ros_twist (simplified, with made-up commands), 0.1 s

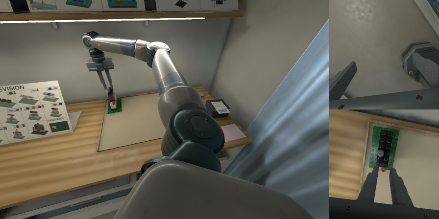R 617 -605 185, 0 -1 -100, -83 -56 0, 25. L 495 489 424, 0 0 -100, 0 -100 0, 128. Base. Head -72 41. Camera 81 -80 578, 22 -72 -66, -95 -30 0

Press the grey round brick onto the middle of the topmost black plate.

right_twist: {linear: {x: -0.211, y: 0.131, z: 0.024}, angular: {x: 0.00, y: 0.00, z: 0.00}}
right_gripper: {position: 0.025}
left_twist: {linear: {x: 0.000, y: 0.000, z: 0.000}, angular: {x: 0.00, y: 0.00, z: 0.00}}
left_gripper: {position: 0.128}
cmd_vel: {linear: {x: 0.000, y: 0.000}, angular: {z: 0.00}}
head: {pan: 0.00, tilt: 0.00}
